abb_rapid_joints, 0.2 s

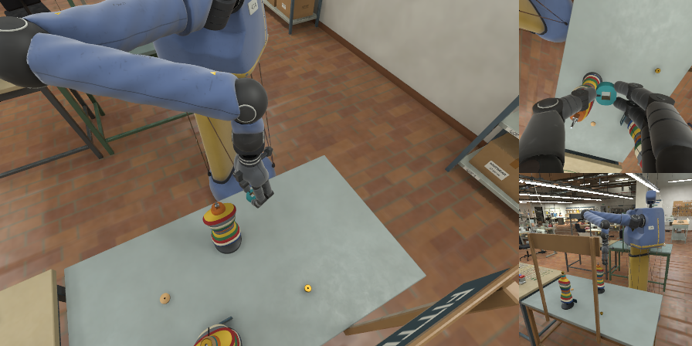R joints 60 112 -69 126 -78 5 136, 335 -710 376, 0 0 -100, 87 -50 0, 28, tips 0 -26 176, 15 23 178, -15 25 178. Torso joints 895. Base. Camera 477 -1096 1076, -16 55 -82, 96 27 -1
MoveAbsJ [60.5,112.3,-68.9,126.1,-78.4,4.6,136.2], vmax, fine, tool0;
g_MoveTo 27.6;
Set_thumb [0.0,-26.1,175.9];
Set_index [15.2,23.2,177.8];
Set_middle [-15.2,24.7,177.9];
Set_torso [894.9];
Set_base [0.0,0.0,0.0];

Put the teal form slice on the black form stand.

MoveAbsJ [62.0,118.5,-71.5,126.5,-77.3,6.4,142.7], vmax, fine, tool0;
g_MoveTo 12.7;
Set_thumb [0.0,-13.2,171.6];
Set_index [15.2,12.1,174.3];
Set_middle [-15.2,13.3,174.4];
